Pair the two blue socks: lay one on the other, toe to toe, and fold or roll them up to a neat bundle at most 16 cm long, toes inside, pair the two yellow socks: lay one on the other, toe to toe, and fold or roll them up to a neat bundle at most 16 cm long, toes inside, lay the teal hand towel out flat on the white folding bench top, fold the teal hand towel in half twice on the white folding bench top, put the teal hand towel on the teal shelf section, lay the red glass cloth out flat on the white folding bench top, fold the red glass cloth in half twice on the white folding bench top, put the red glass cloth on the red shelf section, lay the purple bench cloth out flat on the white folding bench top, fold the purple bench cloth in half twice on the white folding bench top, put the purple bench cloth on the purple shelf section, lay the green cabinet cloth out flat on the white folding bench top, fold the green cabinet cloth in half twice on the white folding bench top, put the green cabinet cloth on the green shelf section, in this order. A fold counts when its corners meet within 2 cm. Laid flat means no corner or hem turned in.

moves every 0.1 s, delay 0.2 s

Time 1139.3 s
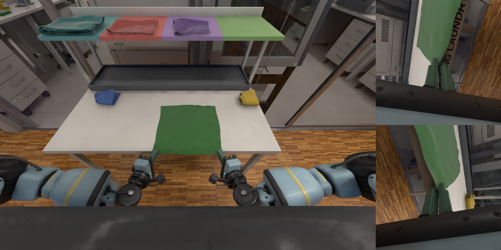C552 R534635319480534592500406534003e613581274 L466635319521534592499594466003e386581273 E500552

hold
hold
hold
hold
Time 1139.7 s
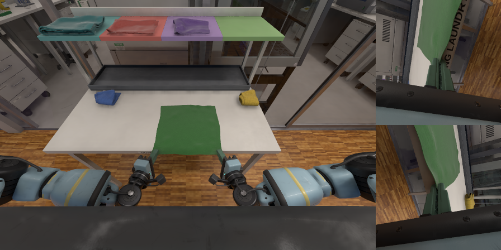C552 R534635319480533592500406534002e613581274 L466635320521533592500594467002e386582273 E500552

hold
R499503499
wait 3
R500500500 L500501499497500501500
R500498501497499500500 L500499499496500501500
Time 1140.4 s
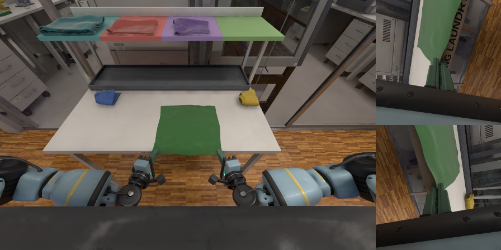C552 R534635319480532593500406533002e613581274 L466635320521532592500594467002e386582273 E500552

R500493502495499500500 L500494500495500500500
R500488502495500500500 L500489502495500500500
R501484503495500500500 L500484503494500501500e495483506
R500481504494500500500 L500481503493500500500e494480506
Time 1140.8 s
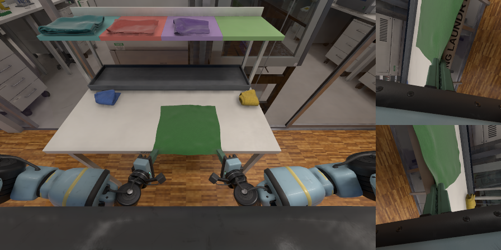C552 R534634319479536591500407537002e614579274 L466634319521536591500593463002e385580273 E500552

R500478504492500500500 L500478504492500500500e493479505
R500478504492500500500 L500478505492500500500e494480505
R500476504492500500500 L500476505492500500500e495478506
R500474505492500500500 L500474505492500500500
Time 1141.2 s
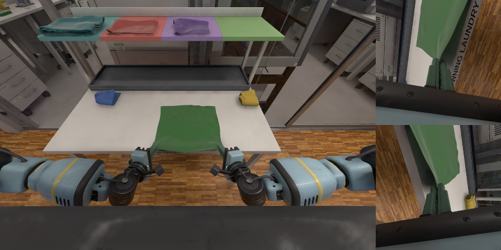C552 R534626321480544587500411545002e617573276 L466626321520545587499589454002e382573275 E500552

R500470506492500500500e505471506 L500470505492500501500
R500467507491500500500e504467507 L500466506491500500500
R500461508490500500500 L501460508490500500500
R500457508490500500500 L501456509490500500500
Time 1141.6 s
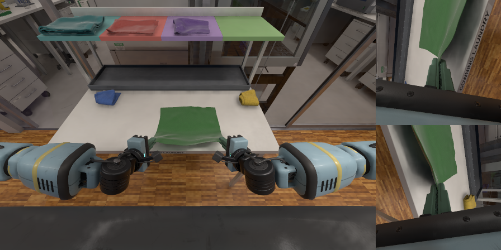C552 R534615323479554582500417555002e620562278 L466615323520555581499583444002e380563278 E500552

R500454508490500499500 L501454509490500500500e498460503
R499456508490500499500 L500456508491500500500e499461501
R499456508492500500500 L500457507492500500500
R499459506492500500500 L500459506492500500500
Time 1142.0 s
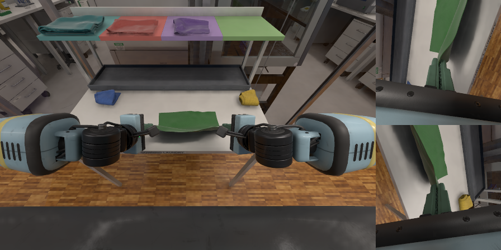C552 R534596326480565573500425567002e621546279 L466596326520566572499574433002e379547280 E500552

R500460506493500500500 L500460506493500500500
R500460506494500500500 L500460506493500500500
R500463504494500500500e497475498 L500463504494500500500
R500466501494500500500 L501466502494500500500e503478499
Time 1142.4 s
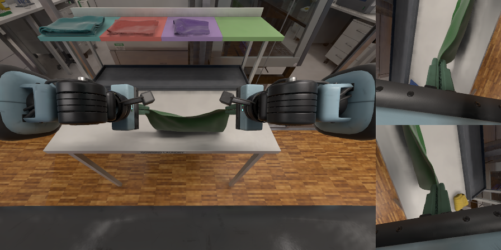C552 R534578330479573565499433575002e621534279 L466578330520574564499566425002e379535279 E500552

R500469498494500500500 L500470499494500500500
R500471497495500500500 L501471497495500500500
R501476493495500500500 L500477493495500501500
R500477490495500500500 L500477491496500500500
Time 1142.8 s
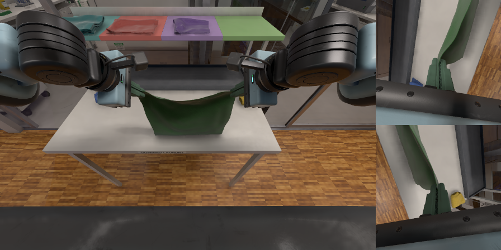C552 R534562330479578559499440580002e620523278 L466562330521579558499559419002e380525279 E500552

R500482489495501500500 L500482488496500500500
R500488488496500500500 L500488487495499500500
R500495485496500500500 L500495486495499500500
R501500482495500500500 L500500484495500500500
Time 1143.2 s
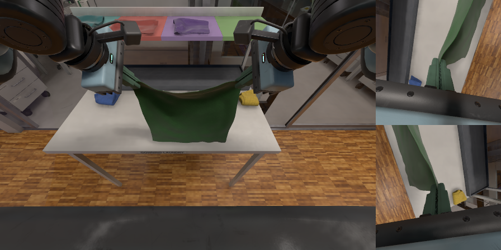C552 R534553326479582553500446584002e619518277 L467553326520583552498554416002e381520278 E500552

R500503480495500500500 L499502480496500500500
R500503479496500500500 L500503479496500500500e497495495
R500504482496500500500 L500503482496500500500
R500505487496500500500 L500505487496500500500
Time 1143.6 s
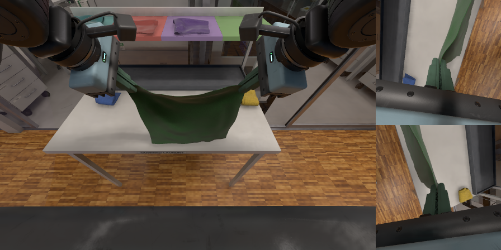C552 R534552319479586547500452587002e620517275 L466552319520586547499548412002e380519277 E500552

R500510493497500500500 L500509494497500500500
R500515497498500500500 L500515497
R500521499498500500500e501506501 L500522498498500500500
R499527499498500500500 L500526499498500500500
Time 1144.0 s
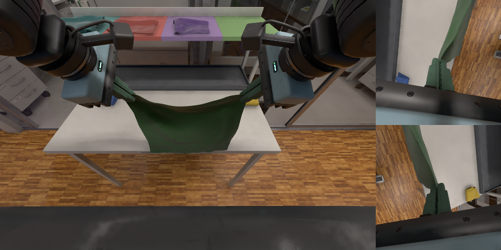C552 R534555313479588543500456590002e621518275 L466554314520588542499543410002e380518276 E500552

R500529499 L500528499
R501527500499500500500 L500527499499500500500e498510502
R501521500e501508502 L500522499e499507501
R500515500 L499515500
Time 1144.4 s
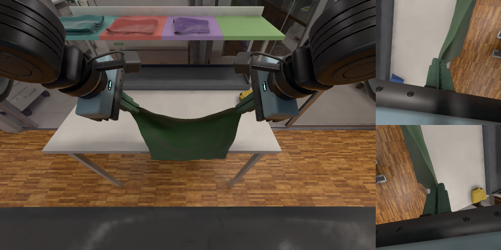C552 R534565312479589541500458591002e621521275 L466564313520589540499541409002e379523277 E500552

R500507500 L499507500
hold
hold
hold
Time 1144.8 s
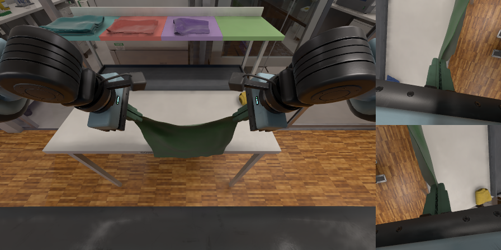C552 R534572312479589541500458591002e622525276 L466572313520590540499541409002e378526277 E500552

hold
hold
hold
hold
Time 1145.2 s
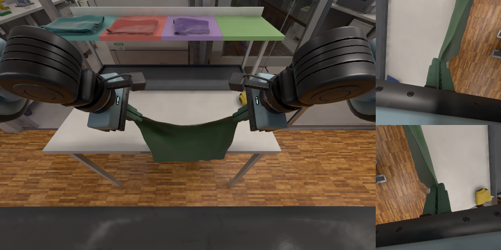C552 R534572312479589541500458591002e622525276 L466572313520590540499541409002e378526277 E500552

hold
hold
hold
hold
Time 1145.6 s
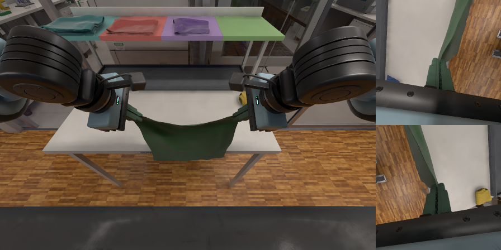C552 R534572312479589541500458591002e622525276 L466572313520590540499541409002e378526277 E500552

hold
hold
hold
hold
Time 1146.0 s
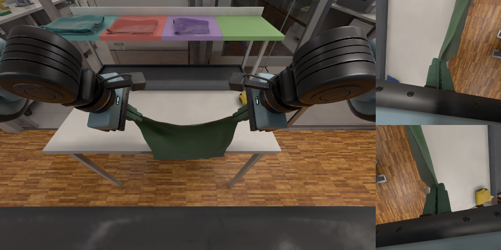C552 R534572312479589541500458591002e622525276 L466572313520590540499541409002e378526277 E500552

hold
hold
R500503504 L500502504
R501505509 L499505509
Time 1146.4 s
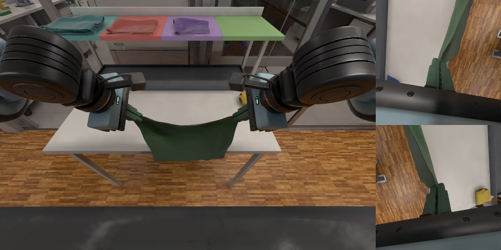C552 R534572312479589541500458591002e622525276 L466572313520590540499541409002e378526277 E500552

R502509515501500500500 L498509516501500500500
R502512521 L498511521
R502514524501501500500 L499513524502500500500
R501513525502501500500 L499514526
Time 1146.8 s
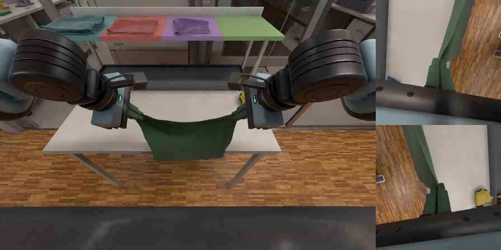C552 R534574316479589541500458591002e622526277 L466574316520589540499541409002e379528278 E500552

R501513525 L499514526502500500500
R501514525502500500500 L500513525
R500515527502500500500 L500515526502500500500e505506506
R500516529502500500500 L500516528503500500500e506506506
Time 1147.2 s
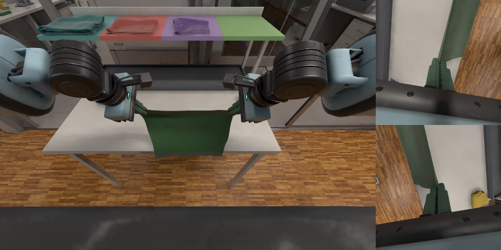C552 R535580326480588543500456590002e620530279 L465579327520588542499543410002e380532280 E500552

R500516529502500500500 L500516529e507508507
R501515529502500500500 L500516529502500500500e508509508
R501515528502500500500 L499515528502500500500e508509508
R501512527502500500500 L499512526502500500500e508507507
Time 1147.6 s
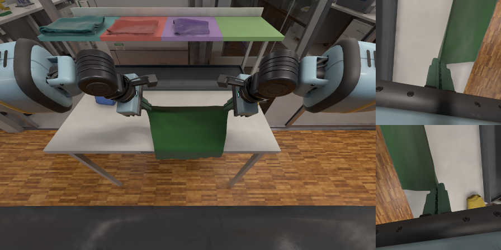C552 R535587339480587545500454589002e617535283 L466587339520587545499546411002e383536284 E500552

R500509525502500500500 L499509525502500500500e508505507
R500509525502500500500e491503507 L500509526502500500500e509505507
R501509525502500500500 L500509526502500500500
R500505527503500500500 L500507527
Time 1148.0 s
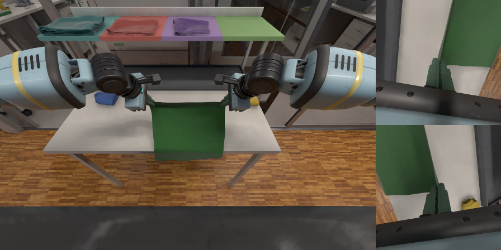C552 R535592350479586547500452588002e613538286 L466592351520586547498548412002e387538287 E500551

R500508526 L500509527502500500500
R500506527502501500500 L500507527
R500506525 L500505524502499500500
R500506522502500500500 L500505521
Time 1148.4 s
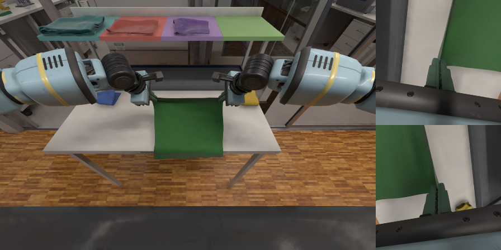C552 R535596362480585549500450586002e609540289 L466596362521585548498550413002e392541290 E500552

R500504519 L500505519501500500500
R500503516 L500504517501500500500
R500502511 L500502511
R500501507501500500500 L500501507501500500500
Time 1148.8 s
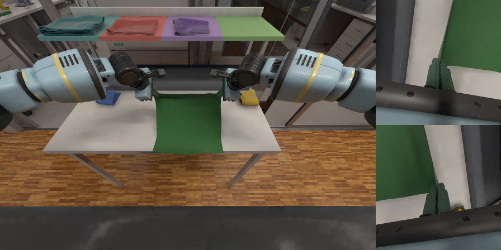C552 R535598371480584551500448585002e604542292 L466598372520584550499551414002e397544293 E500552

R501500503 L500501503
hold
R500500500 L500500500
hold
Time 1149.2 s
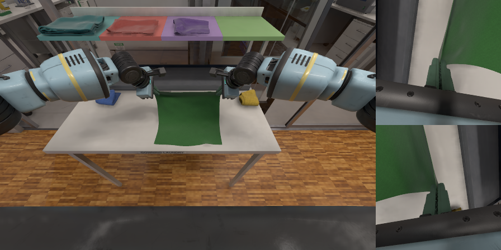C552 R535599375480583552500447585002e602543293 L466599375521584551499552415002e399545294 E500552

hold
R501500496e502496499 L500500496
R501501491501500500500 L501501491501500500500
R501501485 L501501485502499500500e491496495
R502503481501500500500 L501502481502499500500
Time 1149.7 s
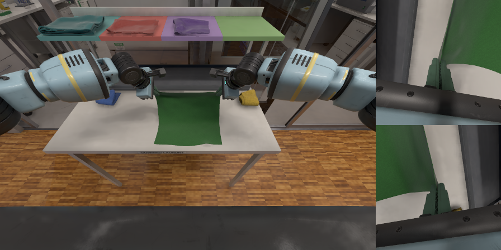C552 R535599374480583552500447585002e602543293 L466599374520584551499552415002e398545294 E500552

R502502480502500500500 L501502480502500500500
R501504480502500500500 L501504480502500500500
R501506481502500500500 L500505482503500500500
R500508483502500500500 L500507483503500500500
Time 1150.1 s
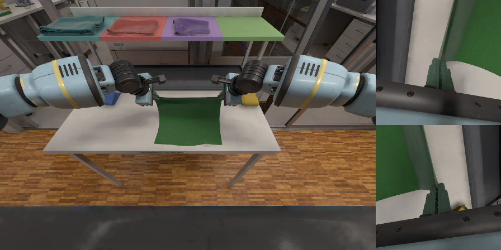C552 R536600366479581554500445583002e607543290 L466600367520582554499555417002e394544292 E500552

R500511485503500500500 L500511484503500500500
R500513485504500500500 L500513485503500500500
R500516485504500500500 L500516486503500500500
R500517485504500500500e506509495 L500517486504500500500
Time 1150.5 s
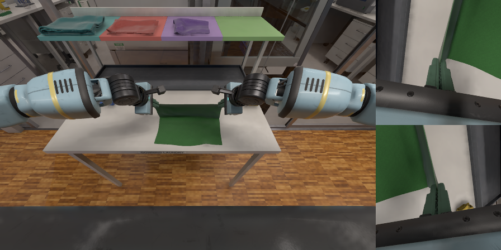C552 R536604359479579557500441581002e612545288 L466604359520579558499559419002e390546289 E500552

R500518486504500500500 L500518486504500500500
R500518487504500500500 L500518486504500500500
R500517487504500500500 L500517487504500500500e497511496
R500515488504500500500 L500515489505500500500e497510496
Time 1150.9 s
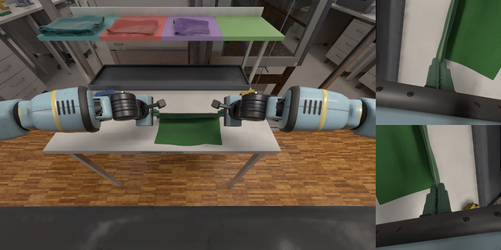C552 R536611353479576562500436577002e614550285 L467611353520576562499563422002e387552287 E500552

R500513488504500500500 L500514489505500500500
R500512489505500500500 L500512489504500500500
R500511490505500500500 L500511490504500500500
R500511490505500500500 L500511490505500500500
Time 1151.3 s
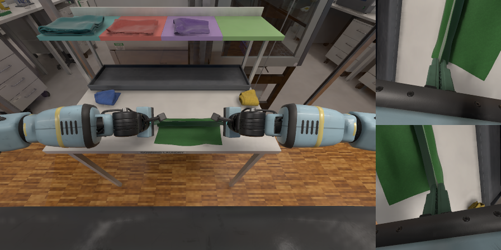C552 R536617347479572567500432573002e616555283 L467617348520572567499568427002e386556284 E500552

R500510491505500500500 L500510490505500500500
R500510491505500500500 L500510491505500500500
R500510491505500500500 L500510492505500500500
R500510492505500500500 L500510491505500500500
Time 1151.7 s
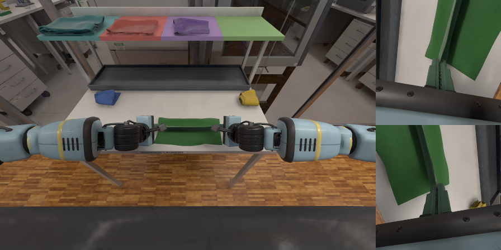C552 R536622343479567572500427568002e617561281 L467622344521567571499573432002e384562282 E500552

R500509493505500500500 L500509492505500500500
R500509492505500500500 L499509492505500500500
R500510492505500500500 L499510493505500500500
R500510492505501500500e499509496 L500510493505500500500
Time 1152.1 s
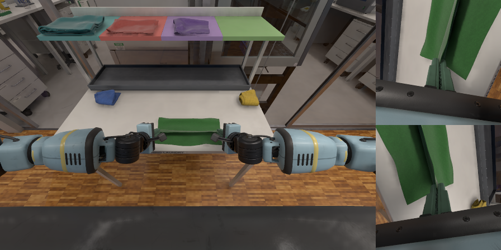C552 R536626340479561576500422563002e618566278 L467626340521561576499578437002e384567280 E500552

R501509494505501500500e499508497 L500509493505499500500
R500508495505500500500 L500507494505500500500
R500507495 L500506495504500500500
R500502497502500500500 L500503498
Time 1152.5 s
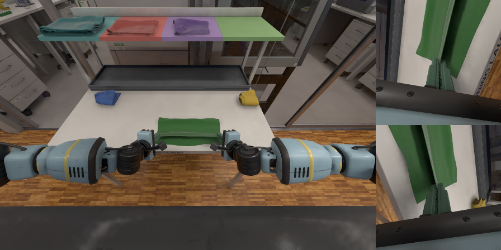C552 R536630337480555581501418557002e617571276 L466630337520556580500582443002e384572277 E500552

L500502499
R500501500
hold
hold
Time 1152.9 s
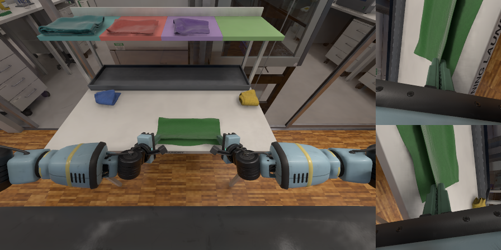C552 R536631335480553582501416555002e617573275 L466631336520554582500584445002e384575276 E500552

R500499500500500500514 L500499500500500500514
R501498500501500500511 L500499500500500500511
R501497500 L499498500
R501498501500500499507 L499498500500500501507
R500497502 L500497501
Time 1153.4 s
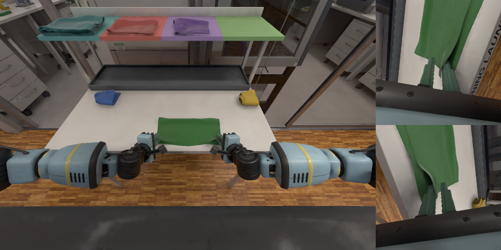C552 R536631335480553582500416554013e617573275 L466631336520554582500584445013e384574276 E500552

R500496502500500500509 L501497501500501500508
R500496501 L501497501
R500497501 L500497501
R500499499 L500498500
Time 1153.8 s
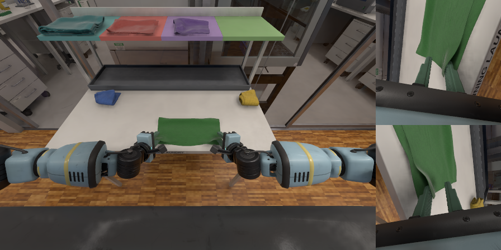C552 R536630336480553582500416554025e617572276 L466630336520554582499584445026e384574276 E500552

R500499498 L499499498
R500500495 L500500495e500498500
R500500493500499500505 L500500493500500500504e499499500
R500500491 L500499491e499501499
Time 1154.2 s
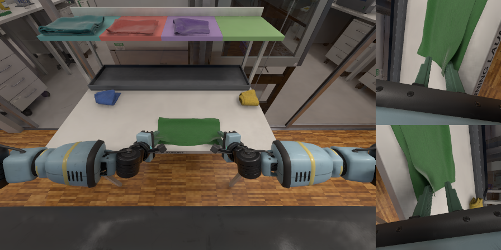C552 R536629336480553582500416554025e618572275 L466629336521554582499584445026e383573276 E500552

R501500490500500500500 L500500490e498502497
R500499491 L500499491e499501497
R500499491 L500499492e499501498
R500497491497500500500 L500497491498499500500e498498499
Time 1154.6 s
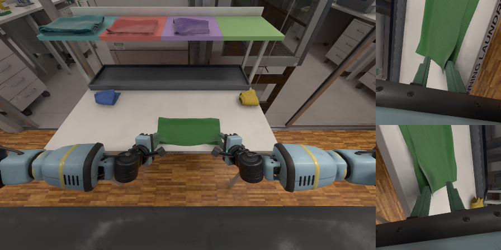C552 R536629332479553582500416554030e619572274 L466629333521554582499584445030e383573275 E500552

R500493491495500500505 L499493491495499500505e497494501
R500491493495500500500 L500492493494500500500e497491502
R500494494495500500500 L500494494494500500500
R500494498497500500500 L501494497
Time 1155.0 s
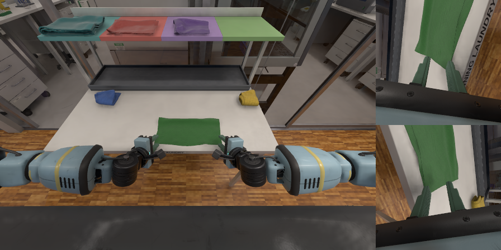C552 R536627329480556580500418557036e620571274 L466627329520556580499582443035e382572275 E500552

hold
hold
hold
R498499500497501500508 L499499499498500500509
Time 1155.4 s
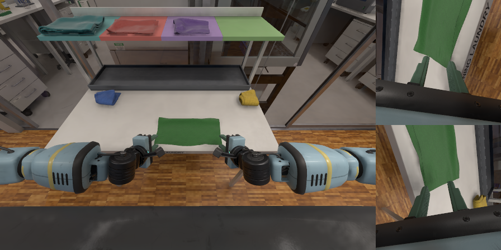C552 R536625327480560578500421561035e621569274 L466625327520560577499579438035e381570276 E500552

R496497499494501499517 L497497499495500501517
R494495499491501498500 L495494498491499502500
R493494498488502498509 L494493497488498502509
R491493497485503498500 L493492497485497502500
